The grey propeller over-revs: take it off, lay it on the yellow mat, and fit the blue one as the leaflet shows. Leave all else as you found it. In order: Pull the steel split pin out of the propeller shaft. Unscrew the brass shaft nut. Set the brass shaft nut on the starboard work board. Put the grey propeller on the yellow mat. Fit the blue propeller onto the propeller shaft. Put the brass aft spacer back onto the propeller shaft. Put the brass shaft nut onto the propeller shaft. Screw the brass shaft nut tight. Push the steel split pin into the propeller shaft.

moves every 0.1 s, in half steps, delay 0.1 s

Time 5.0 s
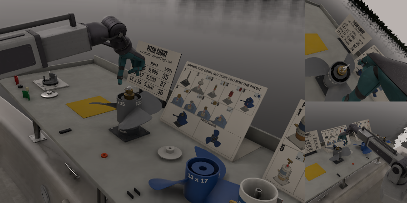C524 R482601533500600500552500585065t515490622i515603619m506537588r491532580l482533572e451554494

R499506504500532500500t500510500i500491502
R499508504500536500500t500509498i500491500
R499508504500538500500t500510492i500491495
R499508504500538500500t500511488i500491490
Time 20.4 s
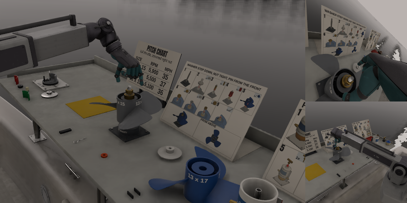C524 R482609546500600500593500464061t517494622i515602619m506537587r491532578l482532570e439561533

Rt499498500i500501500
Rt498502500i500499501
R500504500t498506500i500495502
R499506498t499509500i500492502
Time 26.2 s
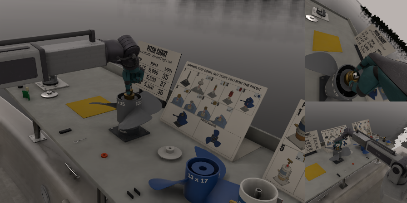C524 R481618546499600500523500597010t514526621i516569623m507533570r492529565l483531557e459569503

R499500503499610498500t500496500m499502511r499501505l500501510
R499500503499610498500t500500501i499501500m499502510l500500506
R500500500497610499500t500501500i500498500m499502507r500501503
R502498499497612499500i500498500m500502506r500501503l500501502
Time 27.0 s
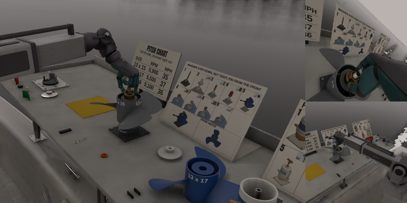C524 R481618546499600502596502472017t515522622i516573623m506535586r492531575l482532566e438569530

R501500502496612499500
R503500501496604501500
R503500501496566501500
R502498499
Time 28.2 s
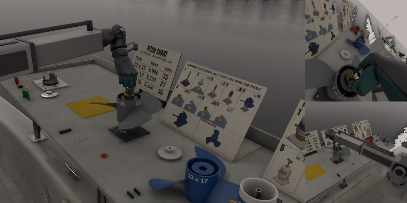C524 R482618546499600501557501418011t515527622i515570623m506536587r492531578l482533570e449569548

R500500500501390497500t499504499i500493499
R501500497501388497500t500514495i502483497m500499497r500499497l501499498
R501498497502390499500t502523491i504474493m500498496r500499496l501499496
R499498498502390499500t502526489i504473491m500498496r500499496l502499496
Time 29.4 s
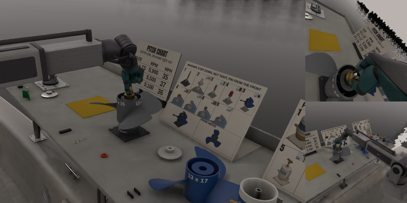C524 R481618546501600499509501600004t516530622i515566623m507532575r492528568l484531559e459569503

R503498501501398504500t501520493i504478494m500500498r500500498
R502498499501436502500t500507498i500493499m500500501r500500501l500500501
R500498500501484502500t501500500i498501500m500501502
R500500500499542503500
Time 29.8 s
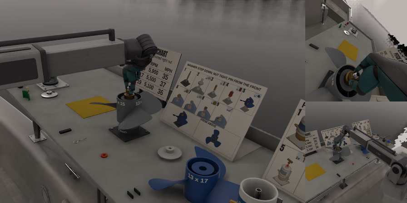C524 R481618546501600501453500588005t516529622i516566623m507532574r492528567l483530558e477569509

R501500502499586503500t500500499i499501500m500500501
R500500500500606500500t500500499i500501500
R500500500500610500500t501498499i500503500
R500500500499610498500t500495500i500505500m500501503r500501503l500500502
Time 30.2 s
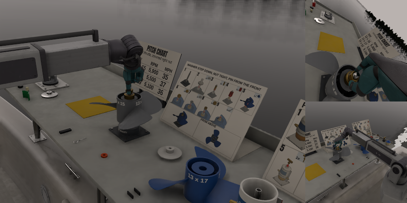C524 R481618546499600500513500599009t515527622i515569623m507532575r492528568l483530558e464569504

R501500502499612498500t500495500i500505499r499502505l500501505
R501498502501610497500t499497501i500504500m500501503r499502506l499500505
R501498502499610498500i500501500m500501503r499502506l499501508
R501498502499612498500t500501500i500499500m500501503r500501503l499501505
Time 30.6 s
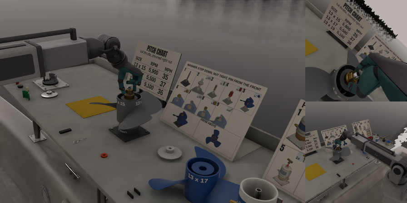C524 R481618545498600501581501558017t515522622i515574623m507533578r491530574l483531563e445569508

R501498502499610496500t500501500m500501503r500501503l500502506
R501498502497608497500m500501503l500501502
R501500502497610499500m500501503l500501502
R503500503497612499500m500501503l500500502
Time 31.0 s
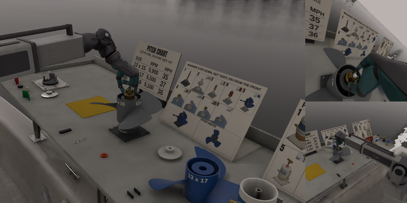C524 R481618545499600502598501481016t515523622i515573623m507534582r491531578l482532569e437569524

R503500503496612501500m499501503
R501500502496612501500m499501503
R501500502496604501500t500502500
R503498501496564501500t500505500i500497500m500501502
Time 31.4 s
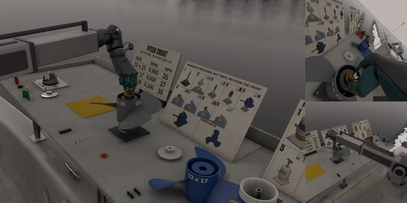C524 R481618546501600501553501415017t515523622i515573623m506536586r491531578l482532570e446568545

R502498499499514503500t500505500i500493500
R499500498501458502500t500505500i501490500
R500500500500414500500t500504500i500496500
R500500500499394498500t500505499i501496500
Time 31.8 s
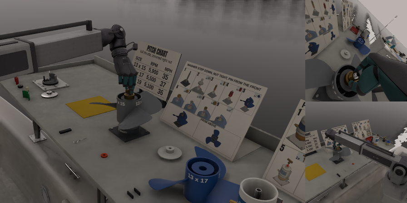C524 R481618546499600501557501418010t516527622i515568623m506536587r491531578l482532570e449568548

R500500500499390498500t501515495i502486497m500499496r500499497l501500498
R500500500500390500500t502524490i504475493m500498496r500499496l502499496
R500500500502390499500t502526489i504472491m500498496r500499496
R501498502504388499500i504472491m500498496r500499496l502499496
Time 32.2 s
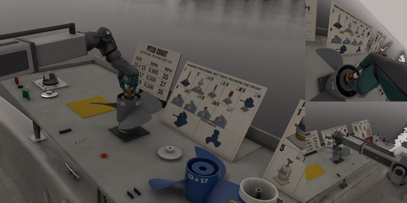C524 R481618546499600499599501485006t516530622i516567623m506535584r491530576l483531567e438568530

R501498502502390499500m501498496r500499496l501499496
R501498502502390499500m501499496r500499496l501499496
R501498502504390499500m500499496r500499496l501499496
R501498502504390501500m500499496r500499496l501500497
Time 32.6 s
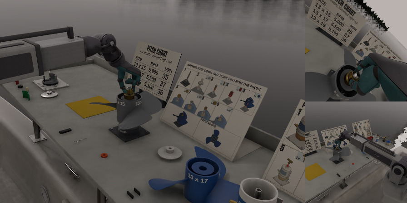C524 R481618546499600499579501562005t515530622i515567623m507533579r492529572l484530562e442568511

R503498501503390501500m500499496r500499496
R503498501503390501500m500499496r500499496l500501498
R503498501503390501500m500499496r500500496
R501498502503388501500
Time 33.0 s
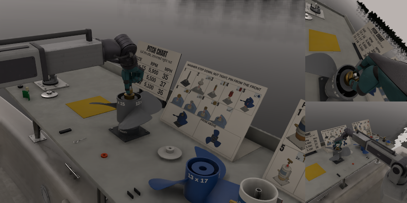C524 R481618546501600499510501600005t515530622i515566623m507532574r492528568l484530558e459568503

R503498501501396502500t503520493i503479495m500500498r500500498l500500499
R503498501501436502500t501507498i501493499m500500501r500499500l500500501
R503498501501484504500t499500500i500501500r500500501
R501500502499542503500t499500500
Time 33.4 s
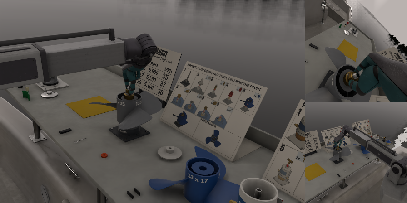C524 R481617546501600501453500588006t516528622i515566623m507532573r492528567l483530558e477568509

R500500500499586503500t499500500i500501500
R498500501500606500500i500501500
R498500501500612500500t500498499i500503500
R498500501499612498500t500496499i500504500
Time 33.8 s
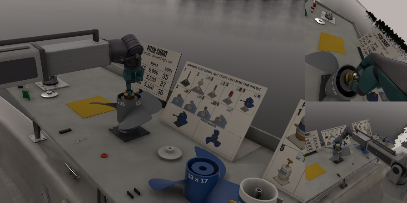C524 R481618546499600499513501599009t514527622i515569623m507532574r492528568l483530558e465568504

R500500500501610497500t501497499i500504500
R500500500501610497500i500502500m500501501r500500501
R501500502499610498500t500498500m500501503r500500503l500500502
R501498504497610499500i500499500m499503509l499501508
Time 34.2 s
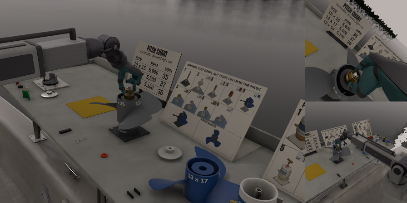C524 R481618545498600501581501558015t515523621i515573623m507532574r492528568l483530559e445569507

R503498503497610497500t500499501r499502507l499502508
R503498503497610497500m500502507r499503506l500501508
R501500504497612499500m500501504r500502505l500501506
R501500502497612499500m500501503
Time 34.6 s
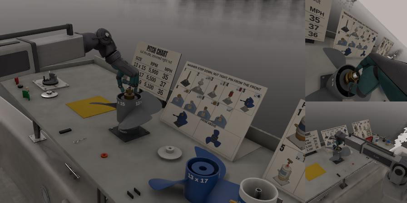C524 R481618545499600501598501481017t515522622i516572623m506535583r491531576l482532568e438568525

R503498501497612499500m500501503
R501498504496610501500m500501502
R501500504497602503500
R503500501496566501500
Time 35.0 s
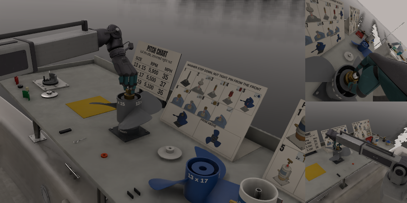C524 R481618546500600502554501416017t515522622i516572623m506536587r492531578l482532570e446568545

hold
hold
hold
Rt500502500i499499500
R500500500500492500500t500506500i499496500
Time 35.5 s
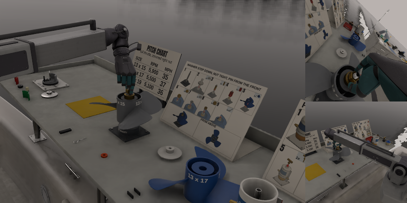C524 R481617546500600500536500407017t515522622i516572623m506536587r492531578l482532570e452568551

R500500500500454500500i500495500
R500500500500412500500t500505500i500494500
R499498498502392499500t500505500
R500498500502390499500t500506498i501493499
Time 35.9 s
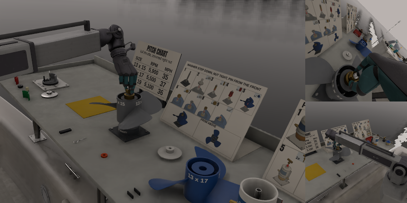C524 R481618546500600500565500424011t515527622i515569623m506536587r492531578l482532570e445568545

R500498500502390499500t501516494i503482496m500499497r500499497l501500498
R500498500502390499500t502525490i505473493m500498496r500499496l501499496
R499498498502390499500t502526489i505471491m500498496r500499496l502499496
R500498500504390499500m500498496r500499496l502499496
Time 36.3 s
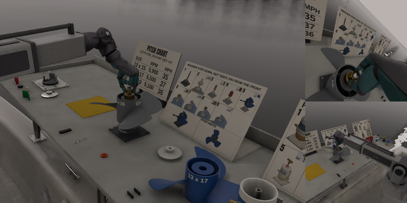C524 R481618546499600500600501495007t515529622i516567623m506535584r492530576l482532568e438568525

R500500500504388499500t505524490i500471491m500498496r500499496l502500496
R500500500504390499500t509524490i497472490m500499496r500499496l501499496
R502500499502390499500t511524490m500499496r500499496l501499496
R502500499503392501500i504473491m500499496r500499496l500500497
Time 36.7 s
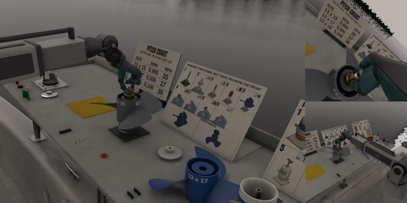C524 R481618546500600499572501570005t512530621i515566623m506533579r492529572l484531562e445568508

R503500501503390501500m500499496r500499496
R501500502503388501500t504525490m500499496r500499496l500501498
R501500502501388502500
R501500502501398502500t501519493i503479495m500500498r500500498
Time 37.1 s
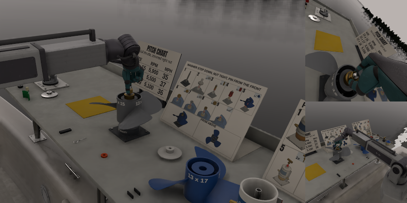C524 R481618546501600500499500600005t517529622i515566623m507532575r492528567l484531559e465568504

R501500502501436504500t501507498i501493499m500500501r500500501
R501500502501486504500t500499500i500501500l500500501
R500500500499542503500
R500500500498586501500i500502500
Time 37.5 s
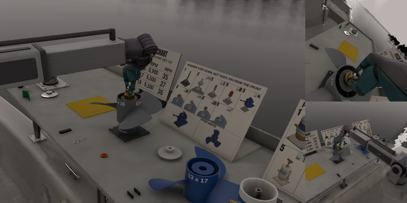C524 R481617546500600501454499589007t518527622i515566623m507532574r492528567l483531558e477568509

R500498500500608500500t500500499
R500498500502612499500t500498500i500503500
R501498502502612499500t501496500i500505500
R501500502499612498500t501497500i500505500
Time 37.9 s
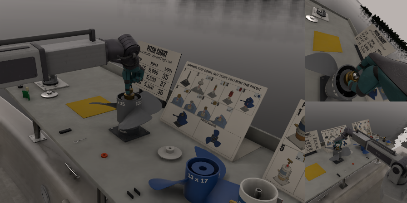C524 R481617546499600500522501597010t517525622i515569623m507532575r492528568l483531558e459568503

R501498502499612498500t500498500i500502500m500501502r500501501l500500502
R501498502499610498500t499499500m500501504r500500503l499501504
R501498502499610496500t498499500i500499500m500500506r499503506l499501507
R501498504499610496500m500503508r499502506l500500505
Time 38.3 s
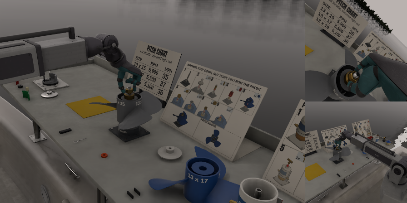C524 R481618546498600500587502550015t518523622i515573623m507532577r492528569l483531560e442568511

R501498504499610496500t498500500r499503506l500501506
R501498504497610499500m500503505r500501503l500501503
R503498503497612499500r500501503l500501502
R503500503497612499500m499501502l500501502
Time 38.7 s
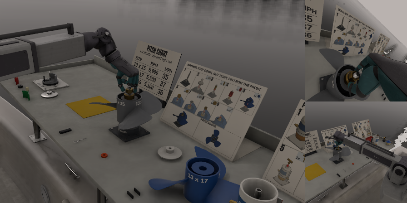C524 R481617546499600502596501472016t515523622i515572623m507535585r491531576l482532567e438568530

R501500502498610501500l500500503
R503500501496604501500t500501500i500496500
R503498501496566501500t500505500i500493499l500500502
R503500501498516501500t500508500i500493499
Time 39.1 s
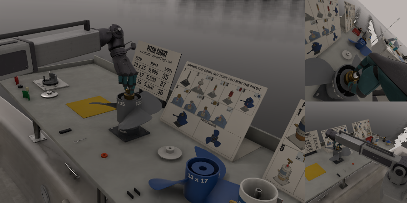C524 R481617546500600501546501411016t515523622i515571623m506536586r492531578l482532570e449568549

R502500499500458500500t500504500i500499500
R502498499500414500500t500504500i500502500
R500498500500394500500t500504499i501495500r500500499
R499498498500390500500t500514495i502483496m501499496r500499496l501499497
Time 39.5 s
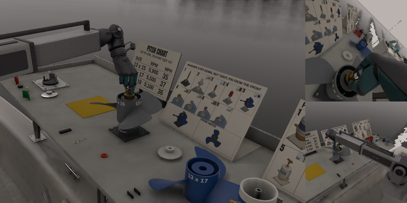C524 R481617546500600501565501424011t516527622i515570623m506536587r492531579l482532570e445568545

R501498497501388497500t501523490i504473492m501498496l501499496
R501498497501390497500t500525490i504473492m501498496r500499496l502499496
R499498496502390499500t499526490i504474492m500498496r500499496l502499496
R499498496502390499500m500498496r500499496l501499496
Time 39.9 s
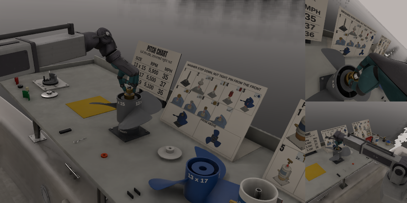C524 R481618546499600500600501495006t518529621i516566622m507535583r492531575l483531566e438568525

R501498496504392499500t498524490i504474492m500499496r500499496l501499496
R503498495504390499500m500499496r500499496l501499496
R505498496502390499500m500499496r500499496
R506498498503390501500t498522491m500499496r500499496l500500498
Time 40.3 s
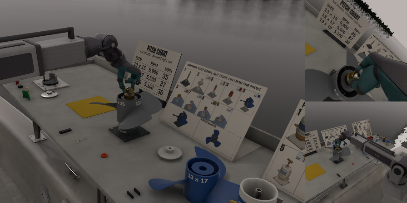C524 R480617546500600499572501570004t518531621i515567623m507533578r492529571l484530561e445568508

R506498498503390501500m500499496r500499496
R508498497503388501500
R508498499503390501500t498523490m500500497r500500496l500501499
R509498501503398501500t498518493i503481495r500500498
